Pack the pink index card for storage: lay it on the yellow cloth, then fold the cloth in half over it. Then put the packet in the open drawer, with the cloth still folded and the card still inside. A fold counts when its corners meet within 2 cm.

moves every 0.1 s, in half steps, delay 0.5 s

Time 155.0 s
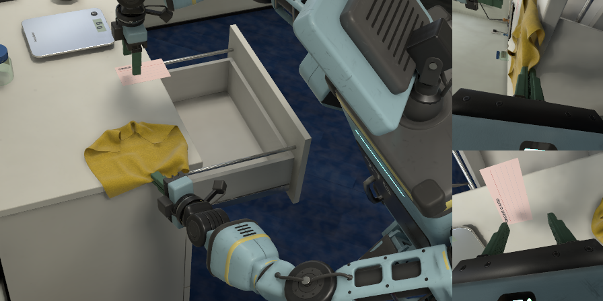C546 R465798606500600500535500406071e541733612 L482816530445521581511598483002e560780431

R509466398498510500500
R508468406498510500496
R505478428
R504486454500504498500
R501494478
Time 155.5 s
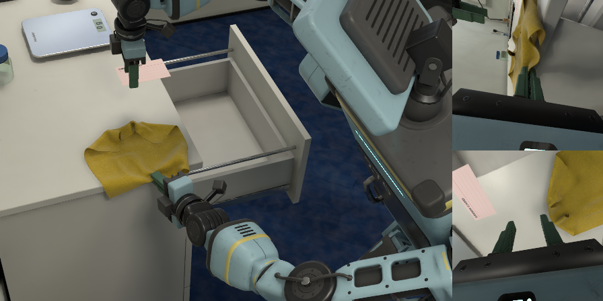C546 R467789578500600500526500403034e537730609 L482816530445521581511598483002e560780431

hold
R500500500
hold
R502502500
R508514497
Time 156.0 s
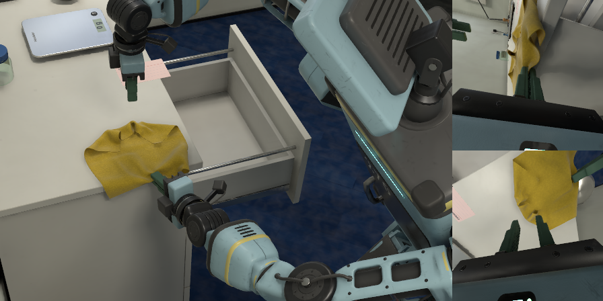C546 R468783561500600500520500402030e532725604 L482816530445521581511598483002e560780431

R517530494500500500497
R530552490
R540570485500500500495
R546580484
R546582484
R538574487e509524511
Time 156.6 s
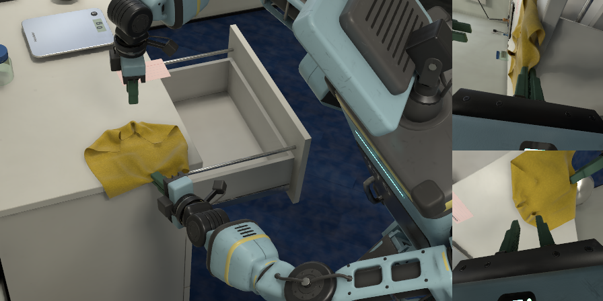C546 R470786561500600500520500402029e532726605 L482816530445521581511598483002e560780431

R530566490 Le500498500
R515550494
R504534497498500502500
R502524500
R500510500
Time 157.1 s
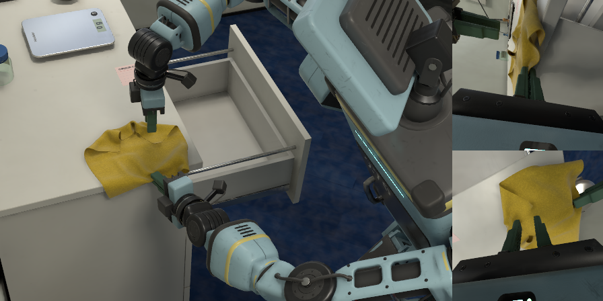C546 R481806557500600501520500402024e535732608 L482816530445521581511598483002e560780431

R498504500
R500502500500500500497
hold
hold
hold
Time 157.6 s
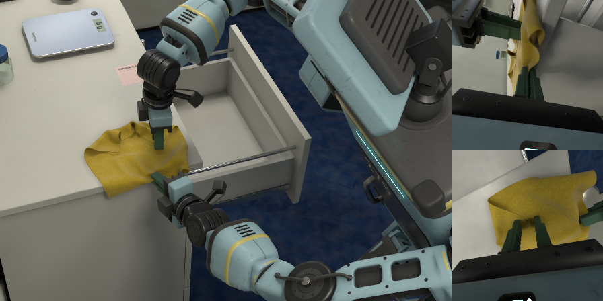C546 R484815556500600500520500402024e534733607 L482816530445521581511598483002e560780431

hold
R500502504500500500492
R499502508500500500490
R497502510500500500495
R497502510500500498494
R499502510
R499502508500500500500
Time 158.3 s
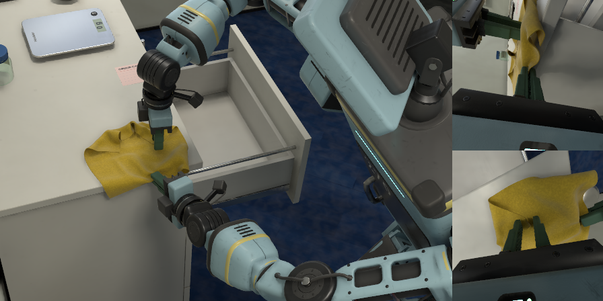C546 R484815556500600500520500402014e534733607 L482816530445521581511598483002e560780431

R499502506
R500500504
R499488506500502500500
R499476510500504500500
R498466518500508500500
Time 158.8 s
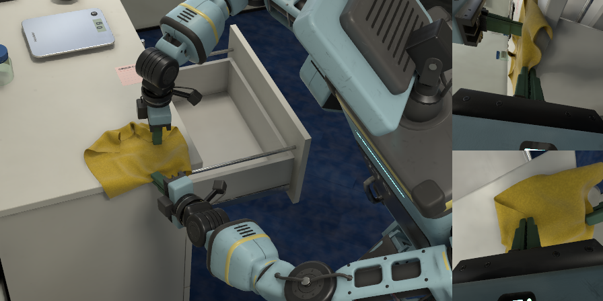C546 R483815558500600500520500402002e535733608 L482816530445521581511598483002e560780431

R497464528500512500500
R495470542500518500500
R493480554500524500500
R493494558500528500500
R495506556500526500500
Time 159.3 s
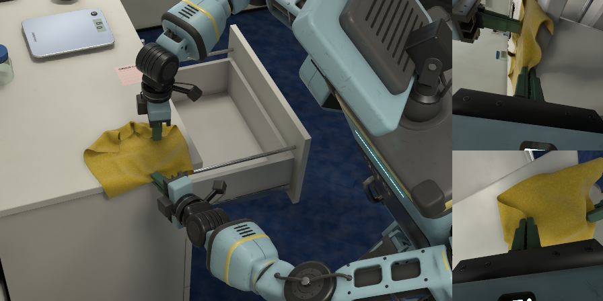C546 R483813560500600500519500402002e537733609 L482816530445521581511598483002e560780431

R496518552502524500500
R496524548500522500500
R497522542500520500500
R498518532500514500500
R498510518500508500500
